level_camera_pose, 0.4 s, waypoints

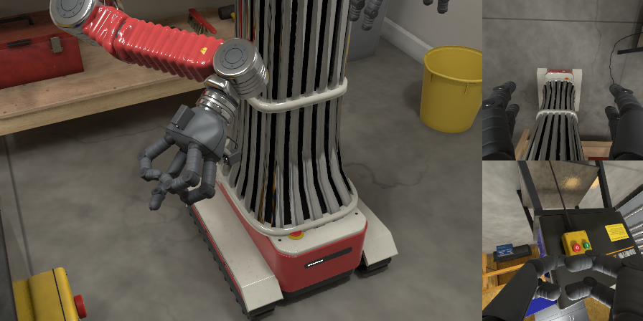R -123 546 580, -51 53 -67, 67 -24 -70, 0, tips 0 0 147, 18 11 108, -18 11 108, -18 -11 108. L 257 377 856, 0 100 0, -91 0 -41, 126, tips 18 74 147, 18 -74 147, -18 -74 147, -18 74 147. Camera 1310, 0 63 78, 100 0 0
R469636395449553433567476430000t500500500i500500500m500500500r500500500 L564594464500600500409500459126t500500500i500500500m500500500r500500500

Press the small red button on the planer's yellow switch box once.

R470643376425532442538449423000t500499500i500500501m500499500r500501500
